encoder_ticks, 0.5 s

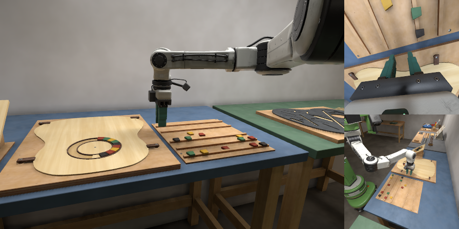R joints 43 82 -94 104 81 -87 -19, 873 17 55, 1 0 -100, -98 17 -1, 34. Torso joints 425. Base. Camera 167 315 295, 87 -42 -27, -43 -90 4
2535,2982,974,3228,2968,1053,1836,34,425,0,0,2048

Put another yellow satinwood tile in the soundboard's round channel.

2665,2983,950,3224,2966,1076,1637,34,423,0,0,2048
